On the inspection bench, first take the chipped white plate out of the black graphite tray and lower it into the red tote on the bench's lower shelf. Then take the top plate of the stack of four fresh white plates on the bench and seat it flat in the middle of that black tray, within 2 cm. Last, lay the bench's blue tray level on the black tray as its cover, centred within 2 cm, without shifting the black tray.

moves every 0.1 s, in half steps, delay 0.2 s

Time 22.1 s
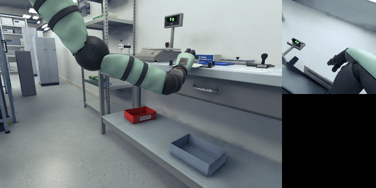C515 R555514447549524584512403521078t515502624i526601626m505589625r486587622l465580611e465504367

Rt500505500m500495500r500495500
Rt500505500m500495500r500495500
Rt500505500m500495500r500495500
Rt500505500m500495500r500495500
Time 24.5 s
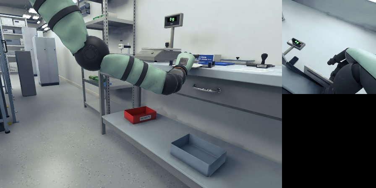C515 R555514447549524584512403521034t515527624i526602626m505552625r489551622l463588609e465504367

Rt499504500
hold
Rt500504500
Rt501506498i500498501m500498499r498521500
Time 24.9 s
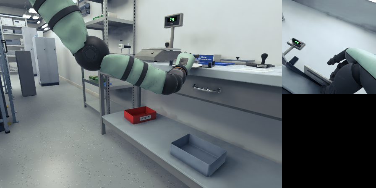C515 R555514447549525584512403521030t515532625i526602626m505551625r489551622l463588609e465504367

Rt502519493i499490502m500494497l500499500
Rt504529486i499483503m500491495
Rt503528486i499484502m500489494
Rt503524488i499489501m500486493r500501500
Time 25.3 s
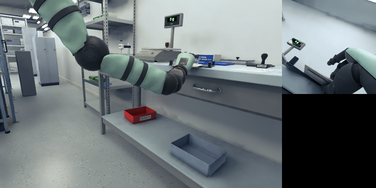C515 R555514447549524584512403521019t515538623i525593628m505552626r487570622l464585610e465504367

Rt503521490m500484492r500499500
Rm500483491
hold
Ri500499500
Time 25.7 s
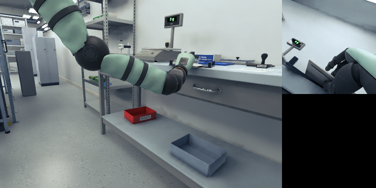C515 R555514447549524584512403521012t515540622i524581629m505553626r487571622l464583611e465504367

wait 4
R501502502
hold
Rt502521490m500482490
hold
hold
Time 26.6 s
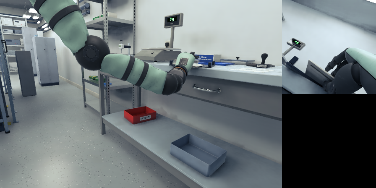C515 R555514447549524584512403521012t515540622i523581629m505553626r487571622l464583611e465504367

Rt504521491i500504499r501492500
Ri499485499r501487496
Rr501487496
Ri499485498r501487495
Rt503520490i499485497r501488494
Ri499486496r501488493
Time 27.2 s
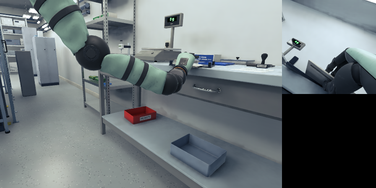C515 R555514447549524584512403521005t516540622i522567627m505553626r488556618l464584611e465503367

Ri499486495r501489493
Ri499487495r501489492
Rt503521490i499487494m500483491r501489492
hold
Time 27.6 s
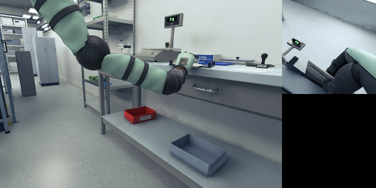C515 R555514447549524584512403521000t516539623i521553623m505551625r489548613l464584611e465503367

Rr501489492l500501500
Ri499487493
R499502498m500486492r501490492
R497494497503500500500t503524489
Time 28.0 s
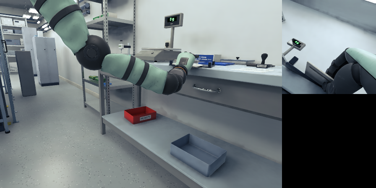C515 R555514447549524584511403521000t516537623i521550622m505550625r489546612l464584611e466503367

R496480495504500499500i499489494
R496464493507500499500r501492494
R492452488509500498500
R484446472507500496500
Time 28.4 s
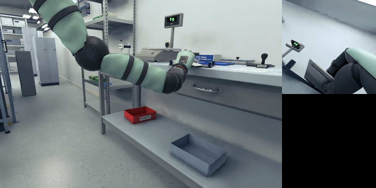C515 R554508446549520585510402517000t517537623i521551622m505547624r490541608l464585610e463505367

R475448453507500496500r500496497
R464468436503500500500r500495496
R459486430497500503500r500494495
R458496426494500502500m500491494r500494494
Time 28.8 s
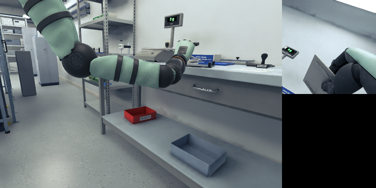C515 R549499437549517585509401515000t517537623i521551623m505546623r490540607l464585610e453511362

R458496426494500502500i499487493
R456498427494500502500t500524489m500492495r500495495
R453506432495500504500
R451524455492504506500
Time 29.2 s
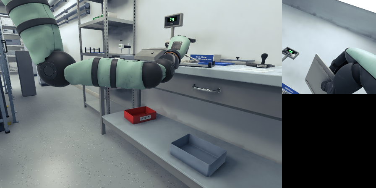C515 R539499420549523584511403520000t518537623i521552623m505545623r490537604l464585610e441515356

R448542482488510510500
R446556504486512512500
R446562514488514513500
R449564517488516513500
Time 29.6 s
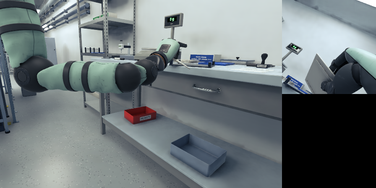C515 R526510415553535577521406527000t518537623i521552623m505544623r490537604l464585610e425519356

R446566517486514512500
R448566516486514512500
R449566514486516512500
R446566517485516513500
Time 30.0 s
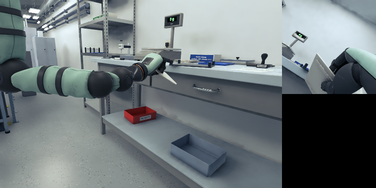C515 R515525418557548567534412534000t518537623i521552623m505544623r490536604l464585610e406519357

R446566517486514515500
R449564517488514513500
R451564516486514512500
R455558515486514512500
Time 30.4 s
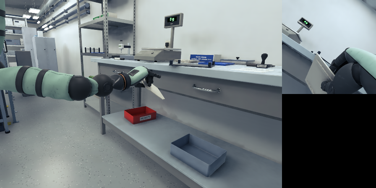C515 R505538422558559556545419537000t518537623i521552623m505544623r490536604l464585610e391517352

R461552513488512510500
R464546513489512509500
R464546513489512509500
R467544510491510508500
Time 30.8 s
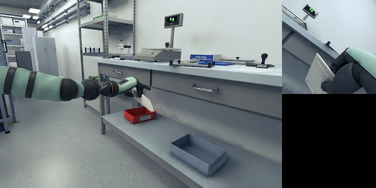C515 R496551424558568545556427540000t518537623i521552623m505544623r490536604l464585610e390515339

R472536508492508506500
R480526507494506505500
R488512505497504503500
R497504503
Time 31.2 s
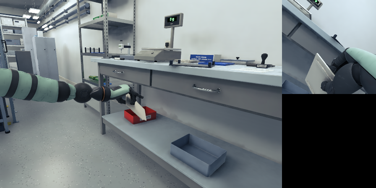C515 R489559426556574537562433540000t518537623i521552623m505544623r490536604l464585610e398515332

hold
hold
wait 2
R500502500
R500510500e499512498
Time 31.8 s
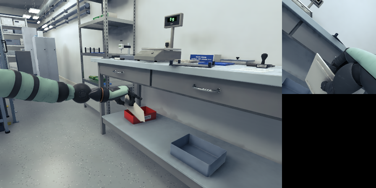C515 R489560426556574537562433540000t518537623i521552623m505544623r490536604l464585610e399515332

R500520500e499524498
R500528500e500532497
R500536500e500536500
R500546500e501540502
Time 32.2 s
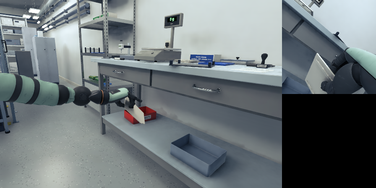C515 R489565426556574537562433540000t518537623i521552623m505544623r490536604l464585610e399519332

R500548500e501542502
R500546500e501542502
R500542500e500540500
R500540500e500540500
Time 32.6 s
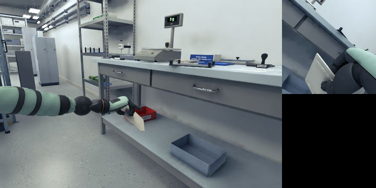C515 R489576426556574537562433540000t518537623i521552623m505544623r490536604l464585610e399528332

R500540500e500540500
R500538500e502540499
R500538500e500540500
R500538500e499540498
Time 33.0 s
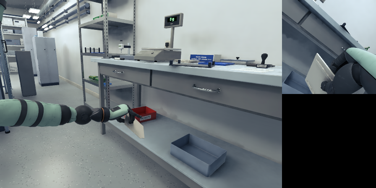C515 R489585426556574537562433540000t518537623i521552623m505544623r490536604l464585610e399537332

R499540498e500540500
R500538500e502540499
R500538500e500540500
R500538500e500540500
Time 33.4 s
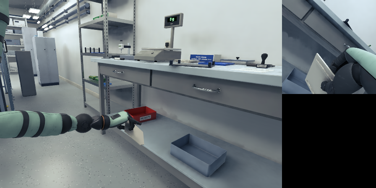C515 R489593426556574537562433540000t518537623i521552623m505544623r490536604l464585610e399546332

R500540500e500540500
R500540500e500540500
R500538500e500540500
R500538500e500540500
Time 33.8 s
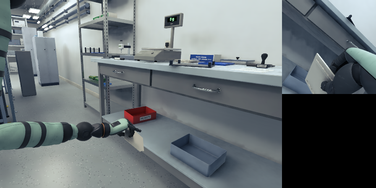C515 R489603426556574537562433540000t518537623i521552623m505544623r490536604l464585610e399555332

R500538500e500540500
R500540500e500540500
R500536500e499540498
R500528500e499540496
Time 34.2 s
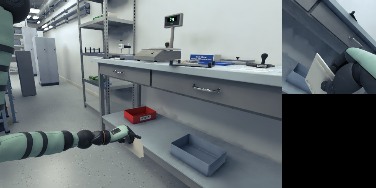C515 R489611426556574537562433540000t518537623i521552623m505544623r490536604l464585610e399564332

R500518500e499528496
R500508500e500512500
hold
hold
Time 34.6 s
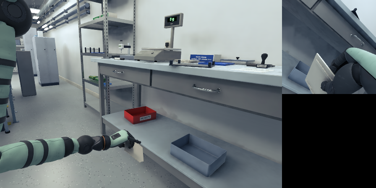C515 R489615426556574537562433540000t518537623i521552623m505544623r490536604l464585610e399570332

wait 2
B501502500
B504506500
B507510500
B510514500
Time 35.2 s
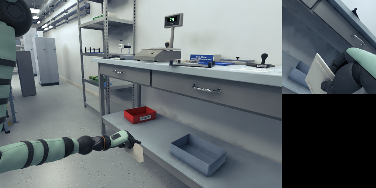C515 R489615427556574537562433540000t518537623i521552623m505544623r490536604l464585610e399570333

B513519500
B516524500
B519528500
B522531500
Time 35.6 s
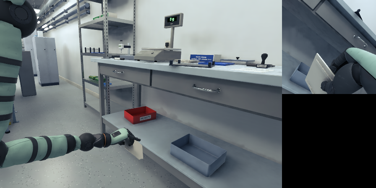C515 R487615437556574537562433540000t518537623i521552623m505544623r490536604l464585610e398570343

B524535500
B526539500
B529542499
B531545499
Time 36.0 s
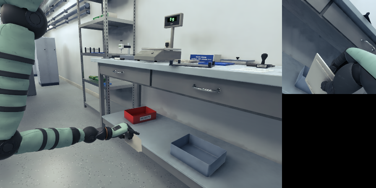C515 R486615453556574537562433540000t518537623i521552623m505544623r490536604l464585610e396570361

B533548500
B534551500
B536554500
B538555500
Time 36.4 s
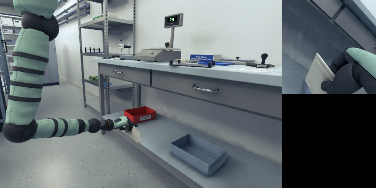C515 R483615477556574537562433540000t518537623i521552623m505544623r490536604l464585610e393570387

B539557500
B539558500
B540559499
B541559499
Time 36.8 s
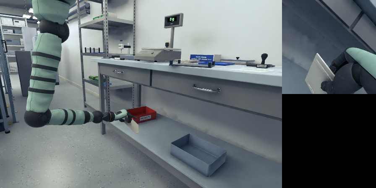C515 R479615512556574537562433540000t518537623i521552623m505544623r490536604l464585610e389570417

B541560500
B541560500
B541560500
B540560500
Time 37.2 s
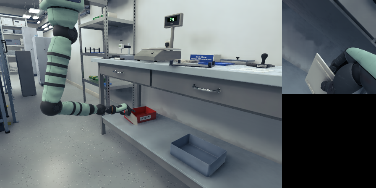C515 R476615543556574537562433540000t518537623i521552623m505544623r490536604l464585610e386570449

B539558500
B539556499
B538555499
B536553500
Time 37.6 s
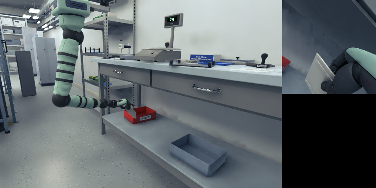C515 R472615571556574537563433540000t518537623i521552623m505544623r490536604l464585610e382570480

B534551500
B532548500
B531545500
B529542500
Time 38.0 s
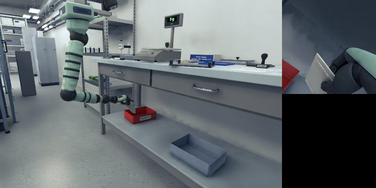C515 R469615602556574536563433540000t518537623i521552623m505544623r490536604l464585610e379570508

B526539500
B524535500
B521531500
B518527499
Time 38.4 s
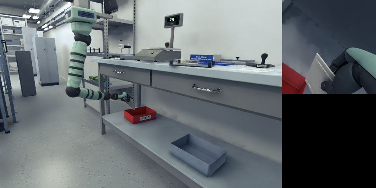C515 R467615623556574536563433540000t518537623i521552623m505544623r490536604l464585610e377570529

B516523499
B513519500
B510514500
B507510500
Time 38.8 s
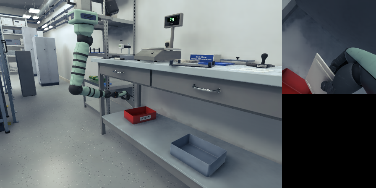C515 R466615635556574536563433540000t518537623i521552623m505544623r490536604l464585610e376570542

B504505500
hold
hold
R519506513496496501500
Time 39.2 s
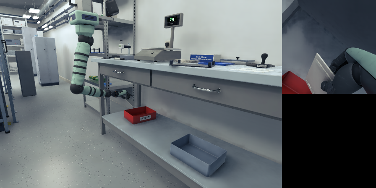C515 R466615639556574536563433540000t518537623i521552623m505544623r490536604l464585610e375570545

R536514533491492502500
R552518548490490503500
R559520550487488503500
R562522547487488503500
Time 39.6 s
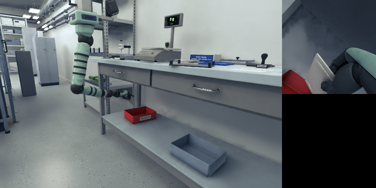C515 R471617643554576535562436545000t518537623i521552623m505544623r490536604l464585610e377572554

R560522549487488503500
R560524551485488505500
R559530550485486505500
R552542542487488503500
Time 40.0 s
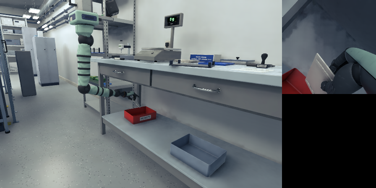C515 R484623654549581532559442557000t518537623i521552623m505544623r490536603l464585610e388575568

R544554533490492503500
R531566524494496505500
R521572516
R515576511498500504500
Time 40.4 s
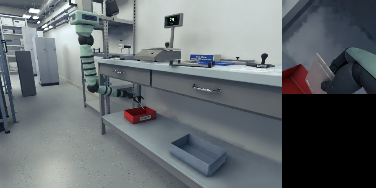C515 R495634663544585528556450566000t518537623i521552623m505544623r490536603l464585610e402573580

R512574508
R511556507497500503500
R505542503
R493530498
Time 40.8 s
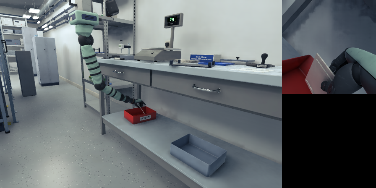C515 R498650665542587527557452567000t518537623i521552623m505544623r490536603l464585610e413570589

R481522493
R475518490
R477518491
R478518493
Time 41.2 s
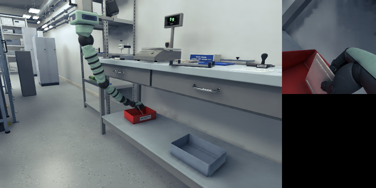C515 R495657664541587526557453567000t518537623i521552623m505544623r490536603l464585610e415569590

R478520493r500497497
R477524491r500496496
R478524493m500491494
R483518496498500504500m500490494
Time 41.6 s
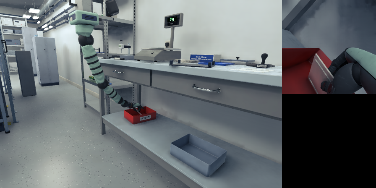C515 R492660663542587526557452567000t519537623i521552623m505546623r490534602l464585610e414569590

Rm500489493r500498498
Rr500499499
hold
R492512497495498507500t499519493i499489495m500492495
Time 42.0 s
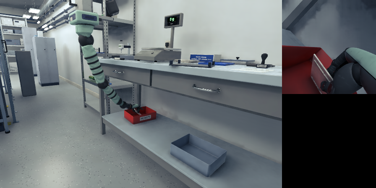C515 R490661663544586527556451566000t520536623i521552623m505546623r490534601l464585610e414569591

R489518496489498518500t499506498i500496498m500497498
R486522496482500528500t500499500i500501500m500501500r500501500
R483526496480500533500l500501500
R483526496479498534500t498503499r500502501
R481530493479498534500i500497499m500497499r500502501l500502499
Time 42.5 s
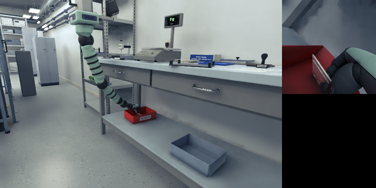C515 R489663662534591521561461569009t522530624i521556623m505551624r490533600l464585610e412570590

R475538492479498534500t495506499i500500499m500500499r499510509l499505499
R470544489478496532500t494505499i500504500m500506499r499517512l498508497
R466548487478496532500t492504499i501507500m500510499r498523515l497512496
R470542489482496528500t490502499i501509500m500513500r498524511
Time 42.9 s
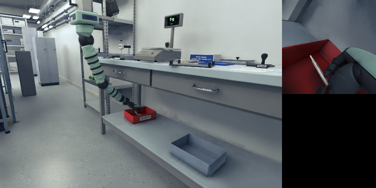C515 R488665662518598511567479571032t525518625i522568625m505561625r489543608l464587610e414569591

Rt489503499i501506499m500512499l498511495
Rt490503498m500511499r499515504
R504498502m500504500l499504498
Rt500499500i500498500m500498501r499507502
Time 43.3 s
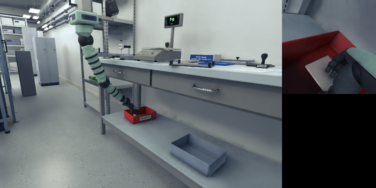C515 R484671660507600505568491573044t514518624i523578625m505576624r487566619l461597606e418567594

Rt504499501i500496500m500495501l500501500
Rt505500502i500495501l500499500
R499500498t503501501
Rl500498501
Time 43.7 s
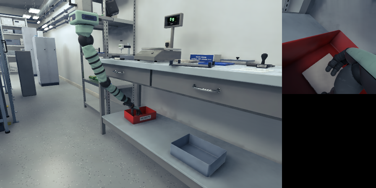C515 R484671660506600504567493574043t513518624i523576625m505575625r487574622l461598605e419567594

Rl501497502
hold
Rl500498501
R500492500500500497500t500496500i500504500m500504501r500504500l499503499
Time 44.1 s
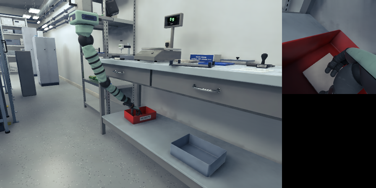C515 R483671660506600504567493574041t515519625i523574626m505575625r487574622l462595607e418567594

R499476498503502495500t500495500i500505500r500505500
R496454498508504491500m500504500
R495434497510506487500l500501500
R493418495513506484500l500499500
